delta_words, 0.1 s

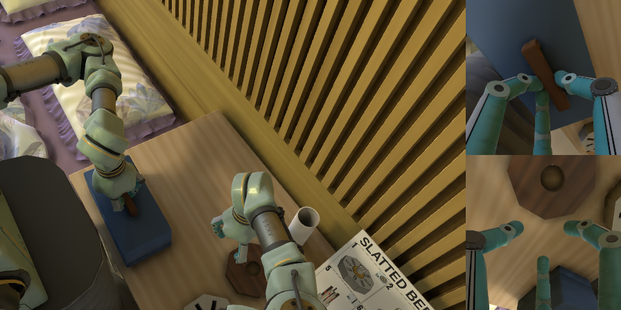R 122 882 361, 0 100 0, -80 0 -60, 57, tips 0 -36 146, 31 19 146, -32 18 146. L -157 858 444, 3 100 5, 82 -5 57, 9, tips 0 23 146, 8 -4 143, -5 -4 143. Camera 1741, 11 82 57, 99 -13 0

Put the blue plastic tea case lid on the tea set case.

R right 0 open 1t500499500i500500500m500500500 L down 4 tipaway 0 close 4t500501500i501500500m499500500
